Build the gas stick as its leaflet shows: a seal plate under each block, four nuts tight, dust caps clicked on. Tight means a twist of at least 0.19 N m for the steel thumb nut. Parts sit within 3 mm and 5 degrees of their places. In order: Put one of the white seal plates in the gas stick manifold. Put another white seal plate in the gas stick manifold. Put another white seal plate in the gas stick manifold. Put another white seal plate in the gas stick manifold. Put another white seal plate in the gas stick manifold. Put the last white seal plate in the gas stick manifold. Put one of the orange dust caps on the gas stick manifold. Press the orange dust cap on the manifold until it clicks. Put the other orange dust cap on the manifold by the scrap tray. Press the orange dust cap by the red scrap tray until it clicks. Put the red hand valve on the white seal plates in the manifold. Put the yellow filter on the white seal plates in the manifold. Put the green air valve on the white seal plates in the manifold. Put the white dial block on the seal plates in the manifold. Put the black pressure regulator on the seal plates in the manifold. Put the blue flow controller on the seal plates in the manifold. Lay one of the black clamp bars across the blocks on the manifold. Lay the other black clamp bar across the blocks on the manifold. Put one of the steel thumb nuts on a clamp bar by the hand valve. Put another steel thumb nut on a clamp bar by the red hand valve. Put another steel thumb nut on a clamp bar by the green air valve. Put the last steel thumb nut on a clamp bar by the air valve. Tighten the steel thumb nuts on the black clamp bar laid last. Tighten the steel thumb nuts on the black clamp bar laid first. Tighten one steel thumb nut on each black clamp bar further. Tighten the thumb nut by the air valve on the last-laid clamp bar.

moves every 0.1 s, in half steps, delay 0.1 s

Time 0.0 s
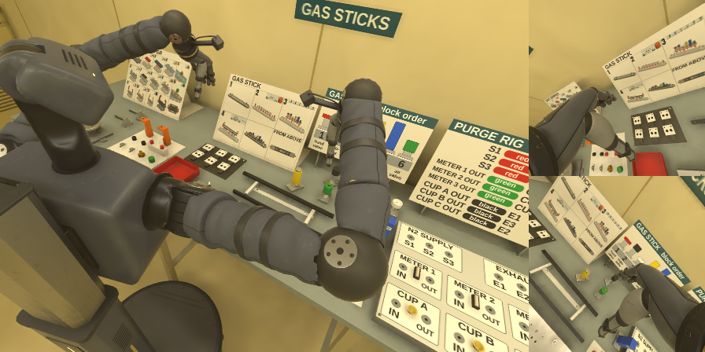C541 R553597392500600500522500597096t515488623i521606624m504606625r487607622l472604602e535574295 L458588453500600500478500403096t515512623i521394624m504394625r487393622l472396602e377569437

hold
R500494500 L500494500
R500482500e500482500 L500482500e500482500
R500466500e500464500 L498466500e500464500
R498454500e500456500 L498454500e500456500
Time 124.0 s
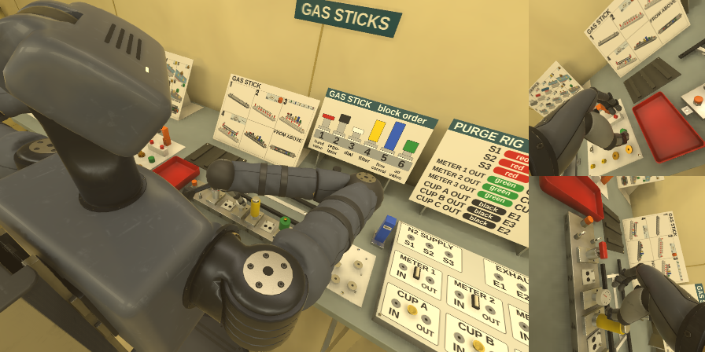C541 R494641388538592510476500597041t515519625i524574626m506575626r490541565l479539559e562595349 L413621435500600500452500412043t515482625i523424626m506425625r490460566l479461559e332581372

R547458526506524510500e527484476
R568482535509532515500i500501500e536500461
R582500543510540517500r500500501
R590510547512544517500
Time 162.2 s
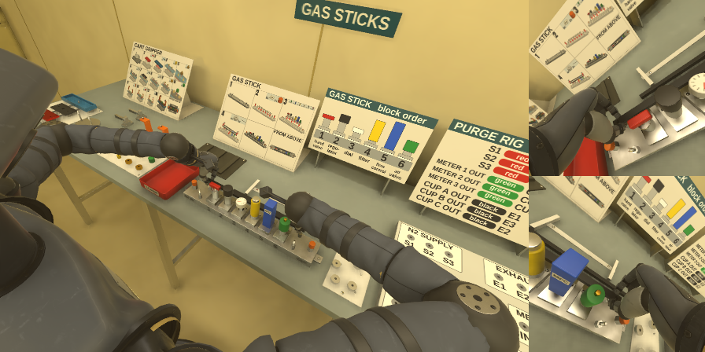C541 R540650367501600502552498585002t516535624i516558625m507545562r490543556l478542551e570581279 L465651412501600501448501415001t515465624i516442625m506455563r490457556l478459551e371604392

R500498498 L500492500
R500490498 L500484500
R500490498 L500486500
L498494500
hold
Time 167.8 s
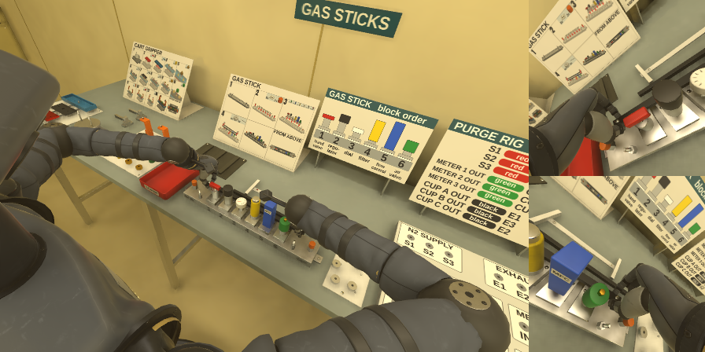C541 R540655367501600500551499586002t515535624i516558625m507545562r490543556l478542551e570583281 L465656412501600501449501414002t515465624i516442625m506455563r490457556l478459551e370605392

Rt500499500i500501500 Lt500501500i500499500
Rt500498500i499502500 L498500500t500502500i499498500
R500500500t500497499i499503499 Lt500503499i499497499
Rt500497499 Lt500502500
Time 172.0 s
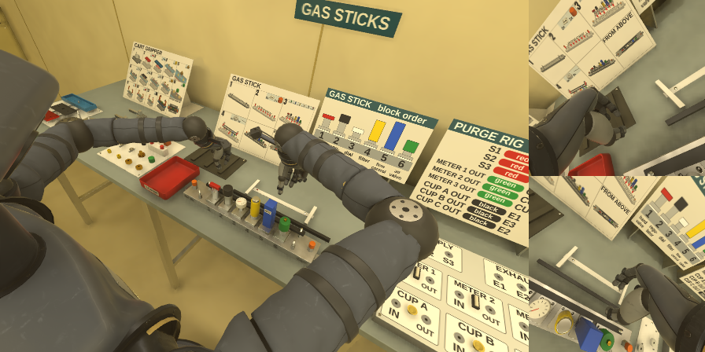C541 R526635392489598481550522584040t515521624i524576626m506577625r490540566l479539559e556571306 L473651433500600500448500414009t515470624i516436625m507456574r490460566l478461559e381602395

R499592506500502500500t500508500i500488500m500488500
R500594500t500503499i500497499m500498499 L500500500
R500576498t500501500i500497500m500498500e496536509
R500552500t500502499i500497499m500498499e497522505
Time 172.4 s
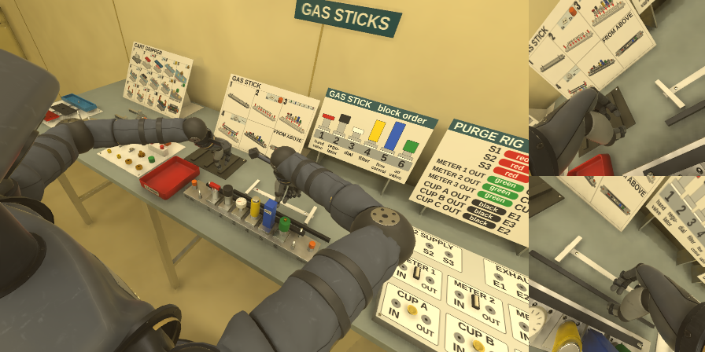C541 R526656393488597480551523583023t515528624i524566625m506567625r490540566l479539559e554583311 L474651433500600500448500414009t515470624i516436625m507456574r490460566l478461559e381603395

R500526500t501510498i499493499m500493499r500500498l500500499e497508503
Rt500501500i500499500m500500501r500500499l500500501e500502500
Rt500506499i500497500m500498500r500500499l500500499
Rt499497502i501502501m500501501r500500501l500500501
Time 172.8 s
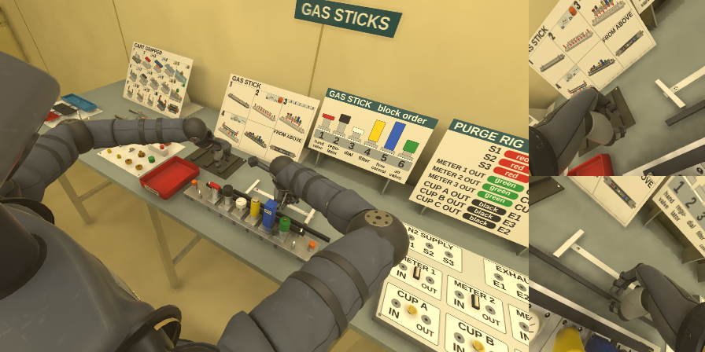C541 R526659393488597481551522583015t516533623i523561625m506564625r490540565l479539559e554584311 L474651433500600500448500414009t515470624i516436625m507456574r490460566l478461559e381602395

R500502500t500504499i500498499m500497499r500501500l501500500
R500514500t500497501i500502500m500500501r500500501l500500501
R500524500
R498528500
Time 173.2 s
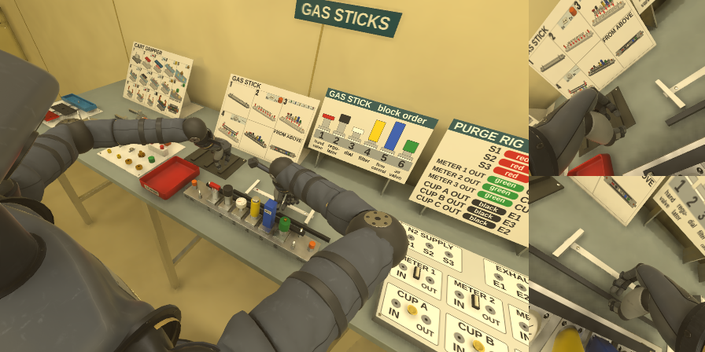C541 R526662393488597481551522583015t515533624i524562625m506563626r490540566l478539560e554586311 L473651433500600500448500414009t515470624i516436625m507456574r490460566l478461559e381603395

R500524500
R500514500
hold
hold
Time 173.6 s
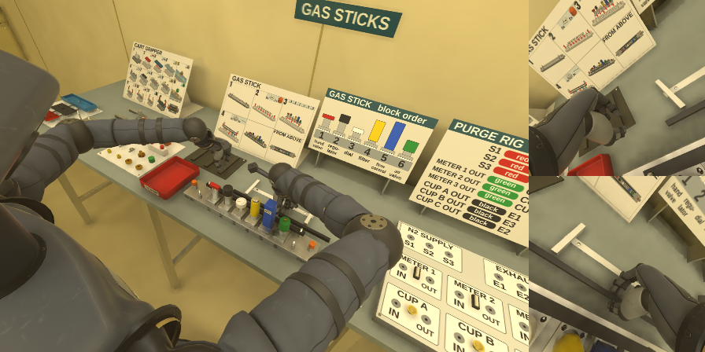C541 R526665393488597481551522583016t515531624i524562625m506562626r490540566l478539560e553587312 L473651433500600500448500414009t515470624i516436625m507456574r490460566l478461559e381603395

Rt500505500i500497500m500494499
hold
Rt500505500i500496501m500494500
Rt499500500i500496500m500498500
Rt500499500i500495500m500501500
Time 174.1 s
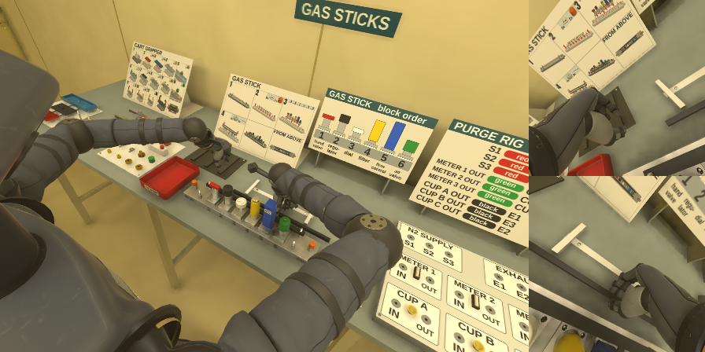C541 R526665393488597481551522583009t515534625i524558626m507558626r490540566l478539560e553587312 L473651433500600500448500414009t515470624i516436625m507456574r490460566l478461559e381603395

Ri500494500
Rt501508498i499498499m500496499
Rt502521493i498493497m499490496r500500498l501500498
Rt503531487i497489494m499486493r500500497
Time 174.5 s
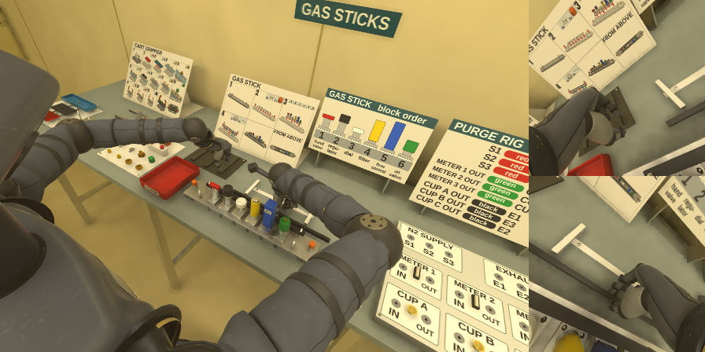C541 R526665393488597481551522583008t515534625i524556626m507557625r490540566l478539560e553587312 L474651433500600500448500414009t515470624i516436625m507456574r490460566l478461559e381603395

Rt503531485i497485493m499486492l501500497
R500490500t503529486m499485492r500500497
R500472500r500500497l501500498
R507464506t503528487r500500497l501500498
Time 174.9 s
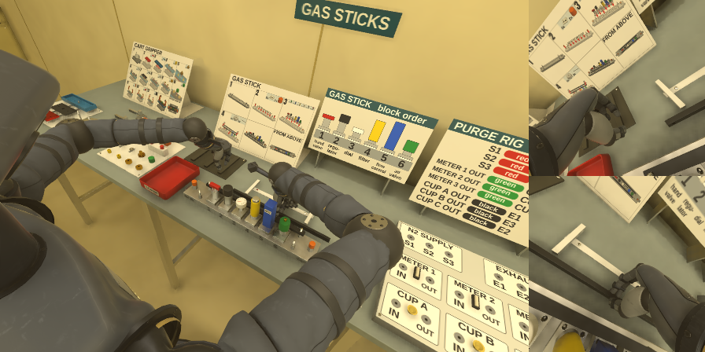C541 R526663393488597481551522583004t515537624i523556625m509557625r490540562l479540556e553586311 L474651433500600500448500414009t515470624i516436625m507456574r490460566l478461559e381603395

R517468516500498500500m496484492r500500497l500500498
R523482522
R521498522500498500500r500501497l500500498
R517512516
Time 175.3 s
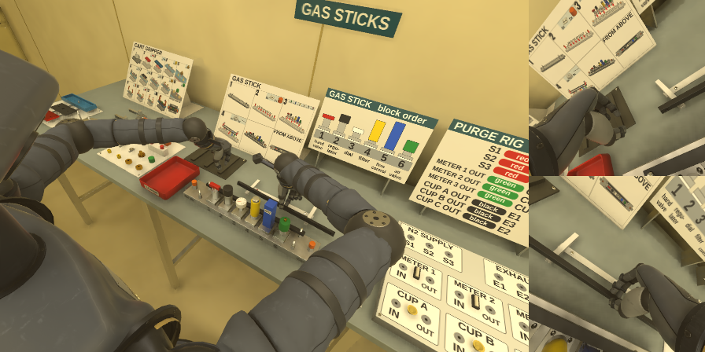C541 R530659397489597481550523584004t515537624i523557625m505556625r490540559l479540554e553586312 L474651433500600500448500414009t515470624i516436625m507456574r490460566l478461559e381603395

R508518508m500485492l500501498
R502516500
Rr499501499l500501499
R500500500
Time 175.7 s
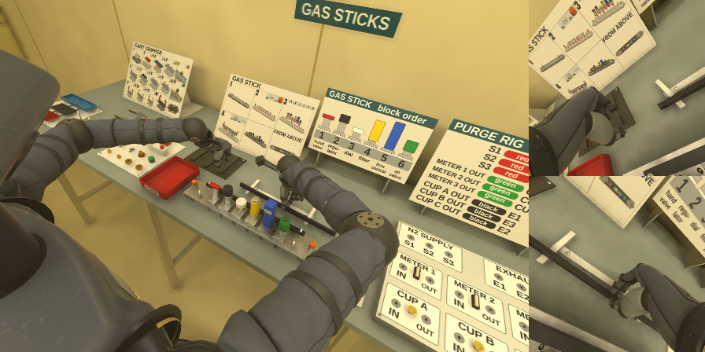C541 R531662398489597481550523584004t515537624i523557625m506556625r490541557l478540552e552588313 L474651433500600500448500414009t515470624i516436625m507456574r490460566l478461559e381603395

hold
Rr500501499l500501499
R500500500t501515495i499492497m500492496
Rt501500500i500499500m500499500r500499500l500499500e500496500
Rt500499500i500502500m500501500r500499501l500499501
Rt500498500i500503500m499503500
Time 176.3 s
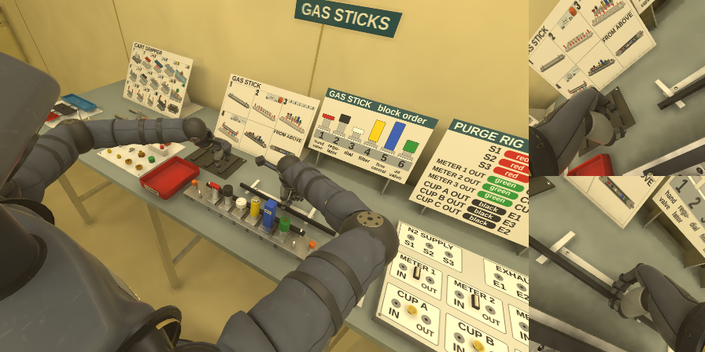C541 R531662398489598481550522584007t515535624i523557626m506556626r490541556l478541552e552587313 L474651433500600500448500414009t515470624i516436625m507456574r490460566l478461559e381603395

Rt500498500i500504500m500504500
Rt500493500i500508500m500509500r500500502l501500502
Rt500491500m500509500l500500503
Rt500494500i500505500m500506500r500499506l501499503
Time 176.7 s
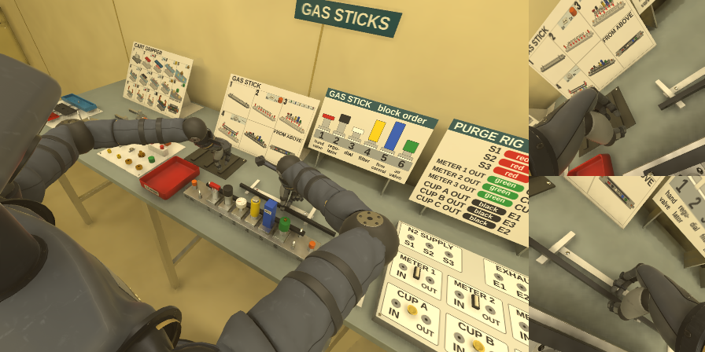C541 R531662398489597481550522584021t515529624i523565625m506565625r490541559l478541554e552587313 L474651433500600500448500414009t515470624i516436625m507456574r490460566l478461559e381603395

Rr500499504l500500503
Rl500500503
R500492500r500500502l500500502
R501476502502500499500r500500502
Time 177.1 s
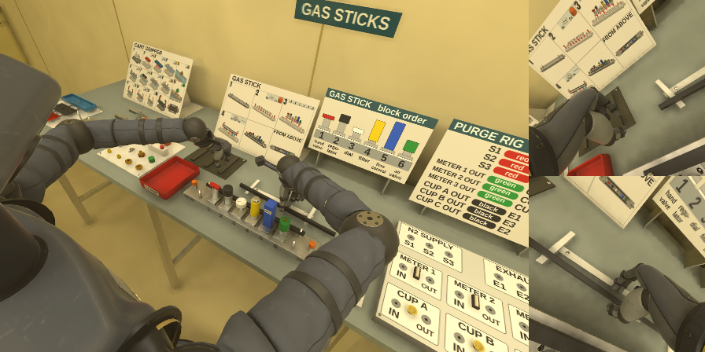C541 R531662398489597481550522584026t515526624i523567625m506567626r490540563l478540557e552587313 L474651433500600500448500414009t515470624i516436625m507456574r490460566l478461559e381603395

R504474507510500494500r500500502l501500501
R509486513519500488500r500500502
R511498515524500487500
R510502517522500487500l500499501e505498495
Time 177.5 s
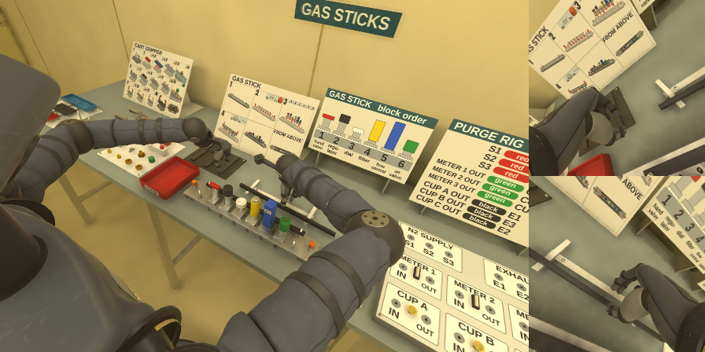C541 R533658401496600493551508586026t515526625i523567625m506567626r490540565l479540558e554585311 L473651433500600500448500414009t515470624i516436625m507456574r490460566l478461559e381603395

R507506512515500489500e500496500
R502510507
R498510501
R500504500502500500500
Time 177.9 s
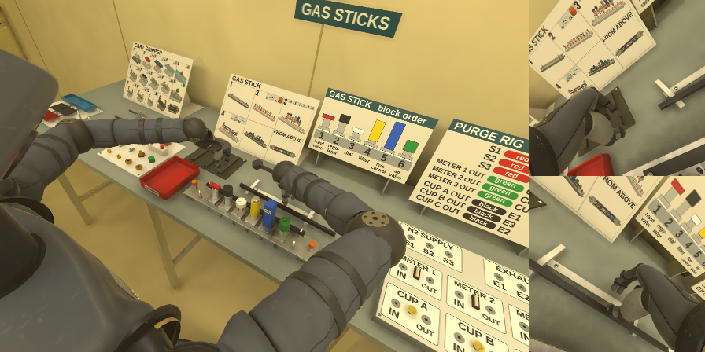C541 R534659403500600500551500586026t515526624i523567625m506567626r490540566l478539559e553585312 L473651433500600500448500414009t515470624i516436625m507456574r490460566l478461559e381602395

R502504500
R503506505t501501500
R504506507
R506506510
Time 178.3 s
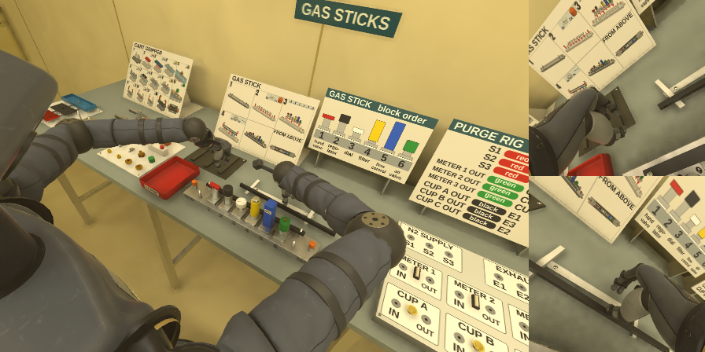C541 R535659404500600500551500586026t515526624i523567625m506567626r490540566l478539559e553586312 L473651433500600500448500414009t515470624i516436625m507456574r490460566l478461559e381602395

R506508510t501501500
R506506510
R506502510
R504498507
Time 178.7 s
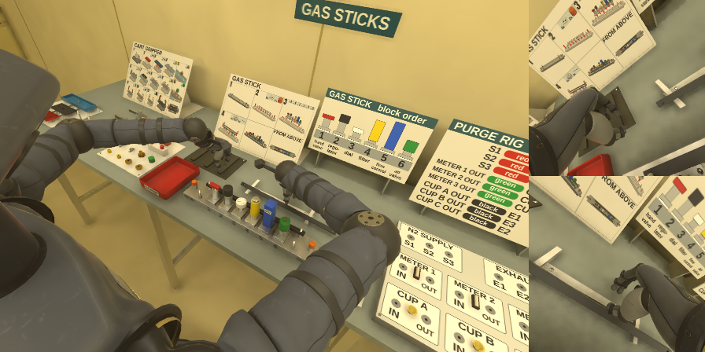C541 R536661406500600500551500586025t515527624i523567625m506567626r490540566l478539559e552587313 L474651433500600500448500414009t515470624i516436625m507456574r490460566l478461559e381602395

R503494505t500499500
R501490502
R500482500
R500470500
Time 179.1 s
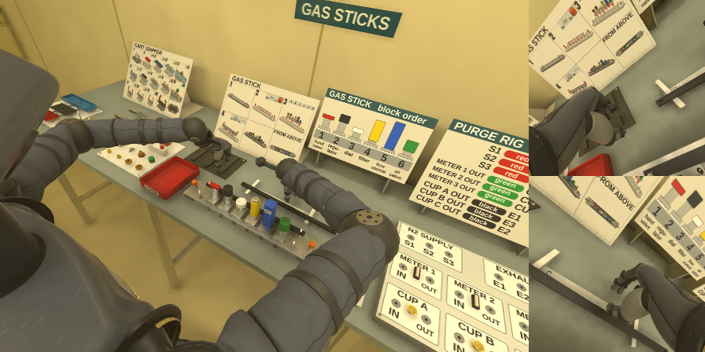C541 R536658407500600500551500586026t515527624i523567625m506567626r490540566l478539559e552586313 L474651433500600500448500414009t515470624i516436625m507456574r490460566l478461559e381602395

R500472500
hold
hold
R502500500
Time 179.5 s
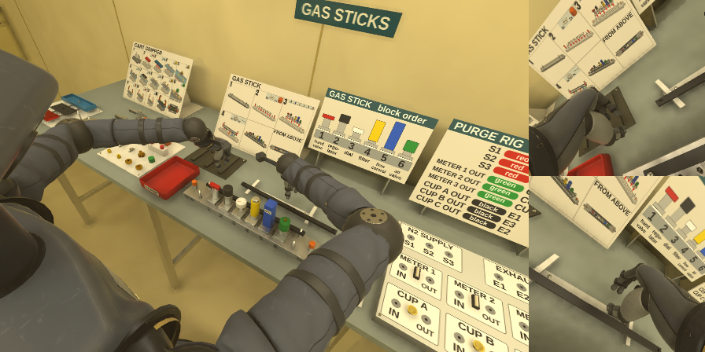C541 R536655407500600500551500586026t515526624i523567625m506567626r490540566l478539559e552584313 L473651433500600500448500414009t515470624i516436625m507456574r490460566l478461559e381602395

hold
Rt500499500i501503500m500500499
Rt499491502i499512502m499492494
Rt500477502i497525502m499481478
Rt500468499i493531499m500479463
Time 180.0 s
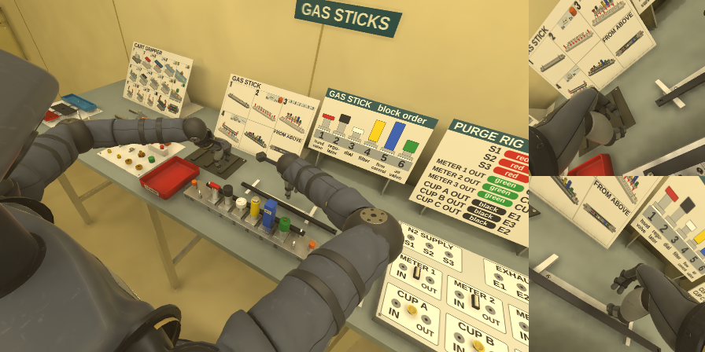C541 R537655407500600500551500586032t515522625i523574627m505562622r490540566l478539559e552584313 L473651433500600500448500414009t515470624i516436625m507456574r490460566l478461559e381602395

Rt500470497i493526496m501488461
Rm501495472
Rm501499488
Rm500499494
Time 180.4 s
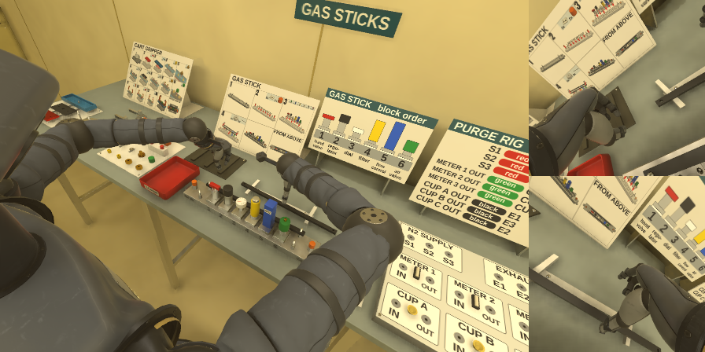C541 R537655407500600500551500586071t515489623i516605624m506544578r490540566l478539559e552584313 L474651433500600500448500414009t515470624i516436625m507456574r490460566l478461559e381602395

hold
hold
hold
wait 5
R517500481t500505501i499496501 L516504494i499498500
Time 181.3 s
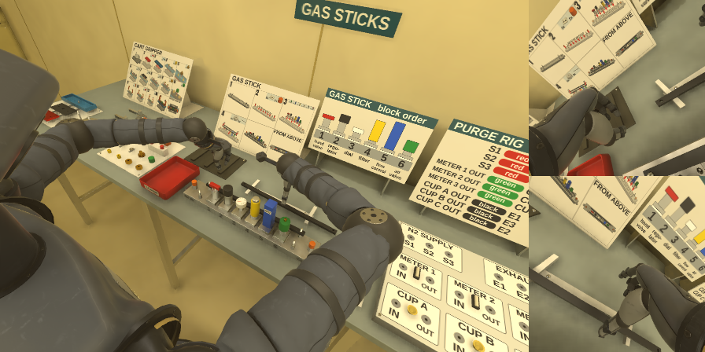C541 R537655407500600500551500586072t515488623i516605624m506544574r490540566l478539559e552584313 L474651433500600500448500414009t515470624i516436625m507456574r490460566l478461559e381602395

R536502463t500515502i499484502 L534510486t500501500i499499500
R556504446500502500500t500516501i499483501e539492448 L554514474500502500500
R570506433t500513500i500487500e545490435 L565516469500504500500
R574506425500502502500t500510500i500489500e545490427 L567520469
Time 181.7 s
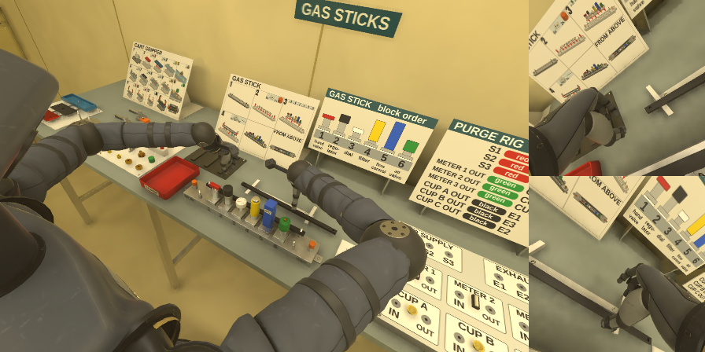C541 R548656396500600500552500585047t515504624i515588625m506544574r490540566l478539559e561583302 L484654429500600500447500415011t515471624i515435625m507456574r490460566l478461559e390605395

R573506427500502502500t500513500i500487500 L563520470500502500500e556510497
R571504429498504500500t500514500i500487500 L547514476
R568502432t500511500i500488500 L532506485502502500500
R555504445t500509500i500488500 L515506491
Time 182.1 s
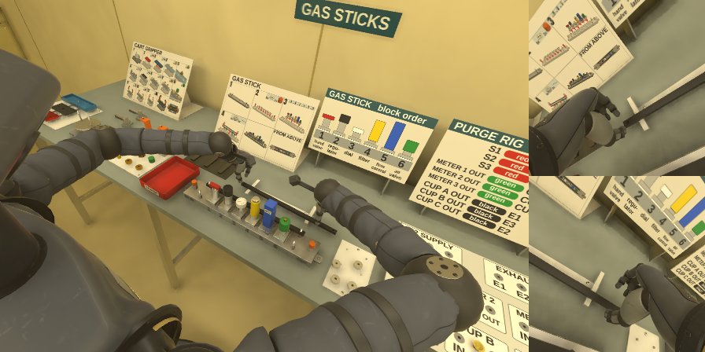C541 R562657382500600500554500584028t515517624i515575625m506544574r490540566l478539559e567582289 L494657424500600500446499416011t515471624i515435625m507456574r490460566l478461559e399606395

R538502464t500508500i500495500 L505502497
R517502481500502500500t500508500i500495500
Rt501506498i501491498l501500500
Rt500502500i500497500
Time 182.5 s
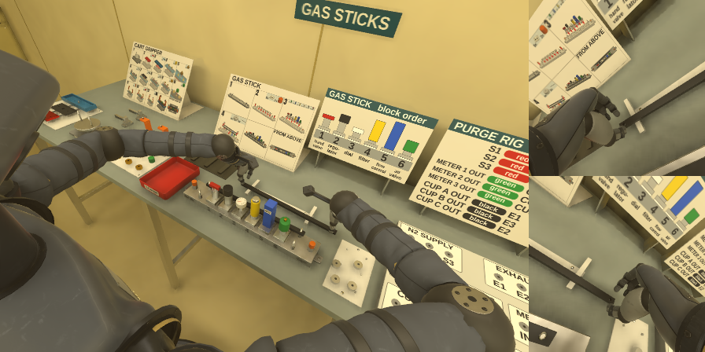C541 R569657375500600500555500584012t515527624i515565625m506544574r490540566l478539559e570583279 L496657423499600500446500416011t515471624i515435625m507456574r490460566l478461559e401607394

Rt501507498i501493498
Rt501516496i502487496m500500497r500501498l500500498
Rt500501500i500499500m500500501r500501500l500500501
R502506500t500495502i499507502m500500501r500500501l500500501 L500506500
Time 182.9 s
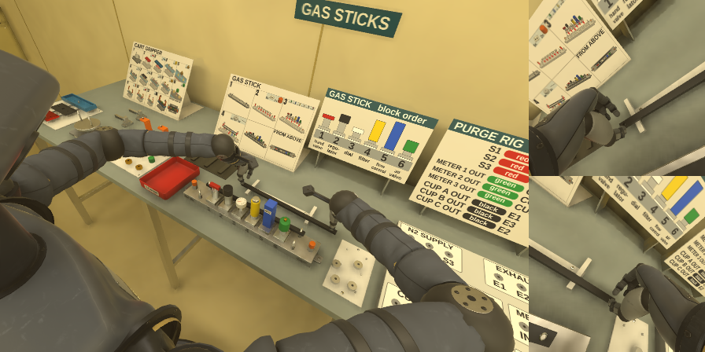C541 R569657376500600500555500584000t516538622i517554622m506544572r490540565l479539558e570582280 L496657423499600500446500416011t515471624i515435625m507456574r490460566l478461559e401607394

R502518500500498500500t499491503 L500518500
R502526500 L500526498500500498500
R500528500 L500526498
R500520500t500499500 L500518500
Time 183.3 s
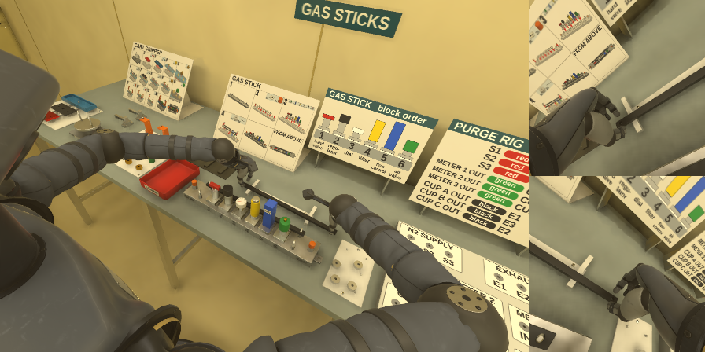C541 R569662376500600500554500584010t515529625i515564625m506544574r490540566l479539560e570585280 L496662423500600500446500416011t515471624i515435625m507456574r490460566l478461559e401609394

L498508500
L498502500
L500500500
R500500500t500505500i500496500 Lt500496500i500503500
hold
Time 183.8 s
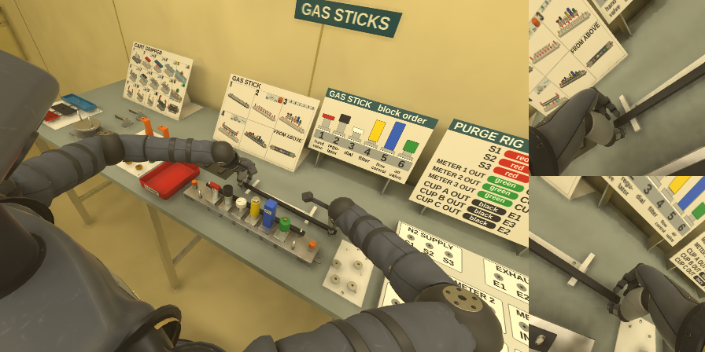C541 R569663376500600500554500584010t515529624i515564625m506544574r490540566l479539560e570586281 L495663423500600500446501416011t515471624i515435625m507456574r490460566l478461559e401610394

Rt500505500i500495500 Lt500496500
Rt500505500i501495500 Lt500496500i500503500
Rt500501500i500499500 Lt500496500
Rt501509497i502492497m500500499r500500498l500500499 Lt500496500i500503500
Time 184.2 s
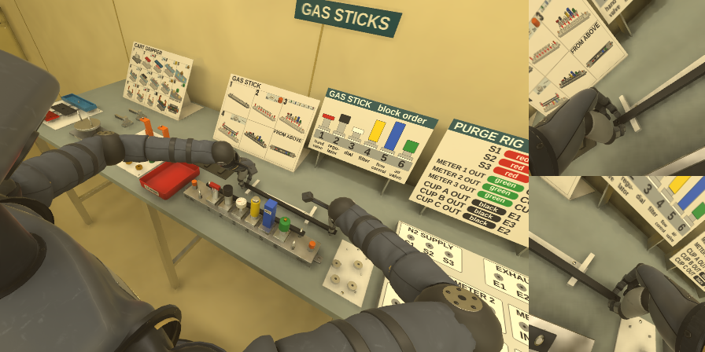C541 R569663376500600500554500584003t515533625i516560626m506544574r490540566l479539560e570586281 L496663423500600500446501416004t515466624i515438625m507456574r490460566l478461559e401610394

Rt502517494i503484494m500500497r500500497l500500497 Lt500501500i500500501
Rt502521491i503480491l501500497 Lt501493498i501507498m500500499r500500499
Rt502520492m500500497r500500497 Lt502485495i503514495m500500497r500500497l501500497
Rt502520492i504480491m500500497r500500497l501501498 Lt502479492i503520492
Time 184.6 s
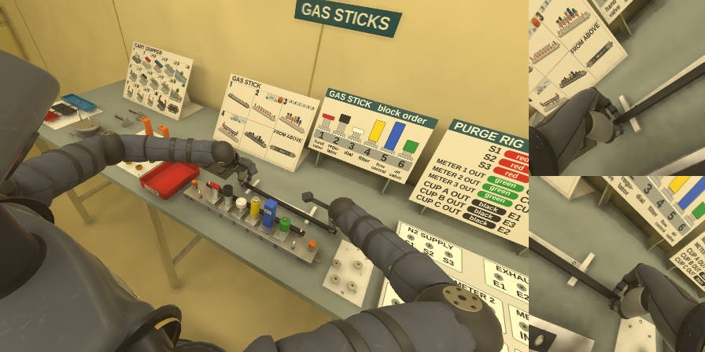C541 R569663376500600500554500584001t515535624i516558625m506544571r490540563l479539557e570586281 L496663423500600500446501416001t515465624i516440625m507456573r490460565l478461558e401610394

R498492500i504480492m500500497l501500498 L500492500i503518492m500500497r500500497
R498480500m500500497r500500497l500500498 L500480500t502480492i503519492m500500497r500500497l501499498
R500472500m500500497r500500497l500500498 L500472498m500500497l501499498
R498472500 L500472498m500500497r500500497l500500498
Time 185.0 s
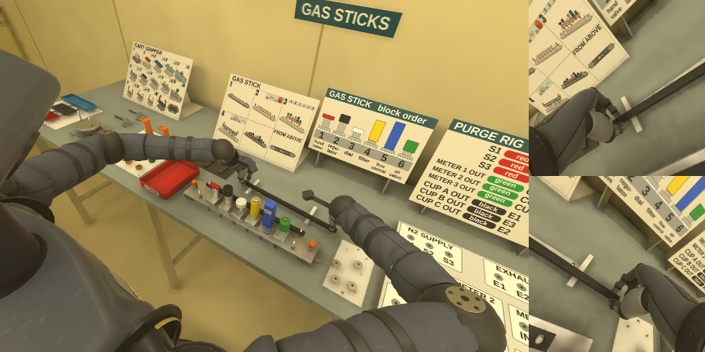C541 R569661376500600500554500584001t516536624i519559625m506544568r490540560l479540555e570585280 L496661424500600500446501416000t515464624i516441625m507456570r490460561l479460555e401609394

R498478501m500500497r500501497l500501498 L500478498m500500497r500499497l500500498
hold
Rm500500497l500501498 Lm500500497r500499498l500499498
R498500500
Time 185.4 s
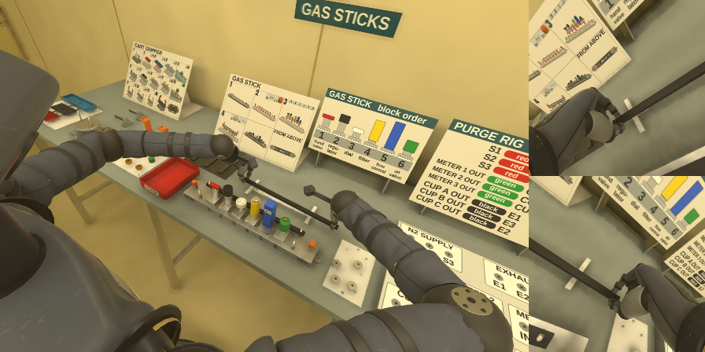C541 R569657376500600500554500584001t516536624i519559625m506544564r490541557l478541552e570583279 L495657423500600500446500416000t515464624i516440625m507456566r490459558l479459552e401607394

Rt502520493m500501498r499501499l500501499 Lm500500497r500499498
R498486500 L500484500
R498460500e500478498 L500460500m500499498l500499499
R492434498i500479491r500502499e501464488 L495436495t503481493r499499499
R485418492e500462484 L486418488e487460511
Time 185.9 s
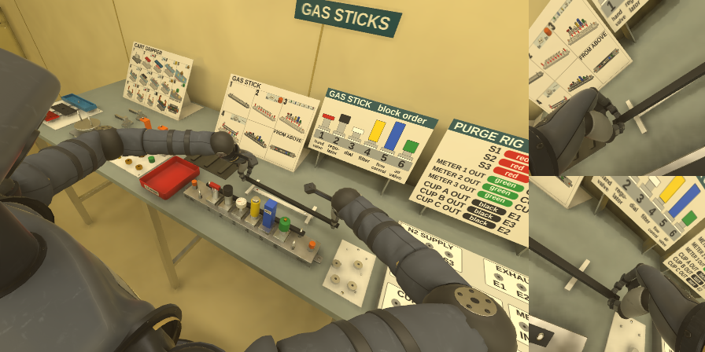C541 R569651376500600500554500584001t517536624i519559625m506545562r490541556l478542551e571579278 L495652424500600500446500416001t515464624i516440625m507455563r490458556l478459551e400603395

R471420483e501466478 L472418481
R457424475 L455424475500498500500
R440440467500498500500 L437442462
R426456459 L423454452498498501500
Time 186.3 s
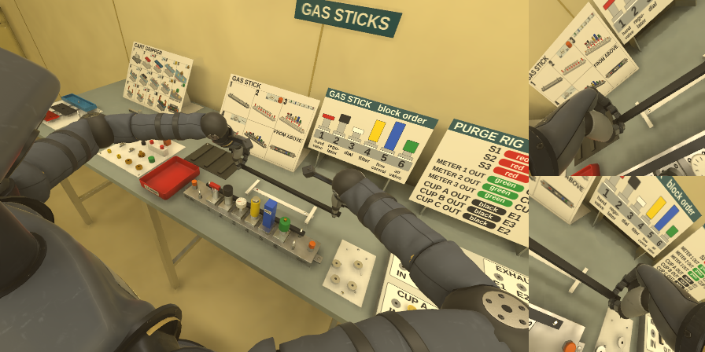C541 R562635372500600501554499584002t516535624i516559625m506545562r490543556l478542551e571572273 L488635419501600501446501416001t515464624i516441625m507455563r490458556l478458551e391596397

R417464453498498501500 L412464448498498501500
R413468452498496501500e497476489 L407468444
R418480455 L414480448500496502500
R431498461 L428498456
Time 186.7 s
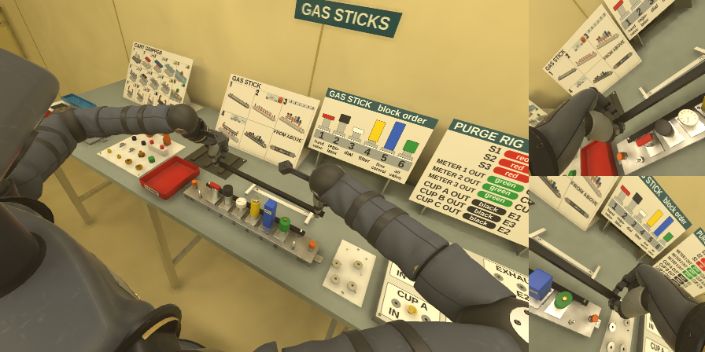C541 R544628362500600500552500586002t516535624i516559625m506545562r490543556l478542551e571568270 L469627407501600501448501415001t515464624i516441625m507455563r490458556l478458551e375594395

R449520471500498500500 L448520469
R469540482 L468540480
R483556492 L482556489e476516490
R493570496498500501500 L491570496e482520491
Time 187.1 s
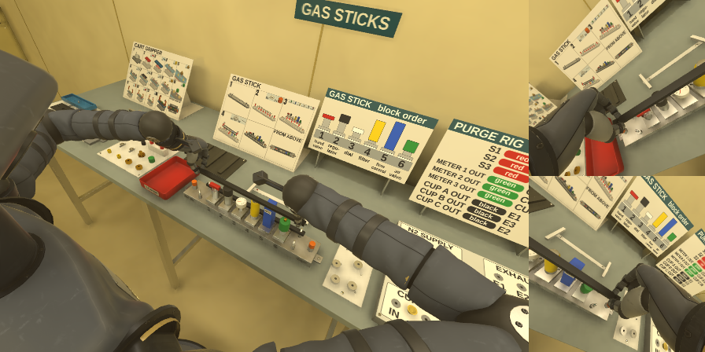C541 R534633356500600500551499586002t516535624i516559625m506545562r490543556l478542551e571571272 L459633401500600500449500414001t515464624i516441625m507455563r490458556l478458551e366597392

R496570499 L496570499
R500560500 L500560500
R500540498e501516506 L500542498
R500518498e499504504
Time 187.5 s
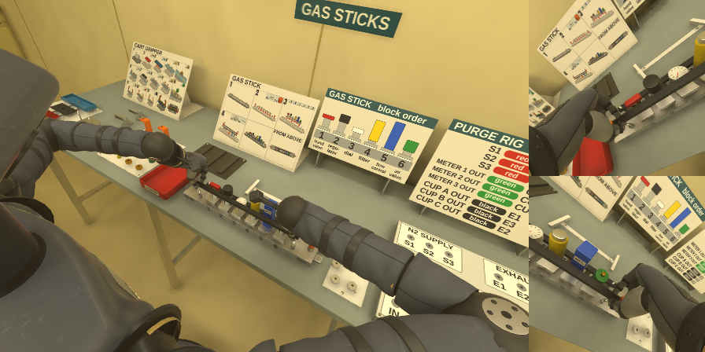C541 R534646356500600499551501586002t516535624i516558625m506545562r490543556l478542551e571577274 L459646401500600500449500414001t515464624i516441625m507455563r490458556l478458551e365601391

hold
L500498500
hold
L500500500
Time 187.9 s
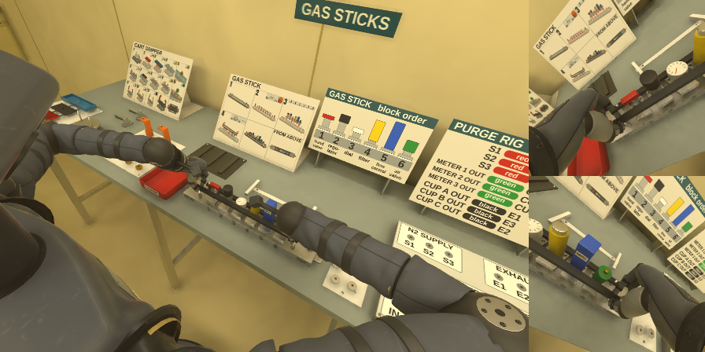C541 R534648356500600499551501586002t516535624i516558625m506545562r490543556l478542551e571577274 L459648401500600500449500414001t515464624i516441625m507455563r490458556l478458551e365602391

hold
R500498500
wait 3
R501500502 L500500500
R503502503 L500502502
R501506502 L500506502500498500500
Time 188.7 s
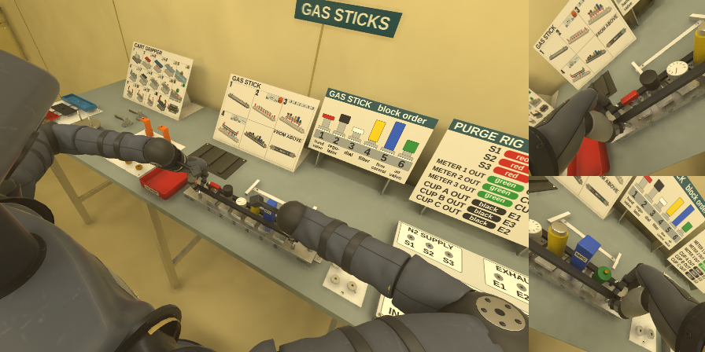C541 R534648356500600500551501586002t516535624i516558625m506545562r490543556l478542551e571577275 L459649401500600500449500414001t515464624i516441625m507455563r490458556l478458551e365602390

R500508500 L500508500
R500508500 L500510500
R500508500 L500510500
R499506498
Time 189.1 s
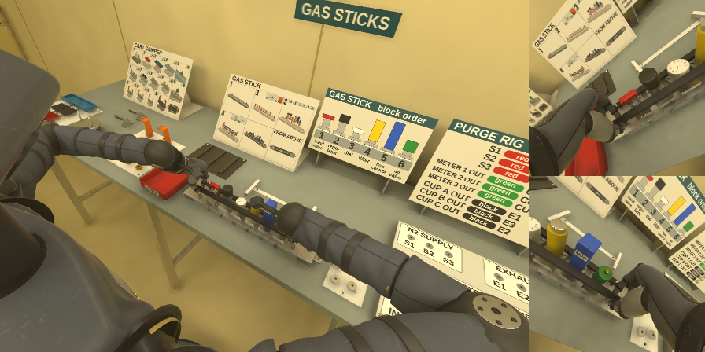C541 R534650357500600500551500586002t516535624i516558625m506545562r490543556l478542551e571578275 L459651401500600500449500414001t515464624i516441625m507455563r490458556l478458551e365603390

hold
R500502500
hold
R500500500 L500500500
